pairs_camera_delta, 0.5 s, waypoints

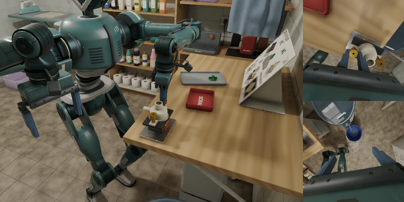R -243 50 562, 0 84 54, -65 41 -64, 110. L 46 -9 842, 0 84 54, -23 52 -82, 24. Base. Camera 560, 0 -84 -54

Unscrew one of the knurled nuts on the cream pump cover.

R: position x=+0 y=+0 z=+0 | L: position x=+1 y=+0 z=+0 rotation rx=+0.5 ry=-47.5 rz=-30.4 grip=-9 | base forward=+0 left=+0 turn_left=+0.0
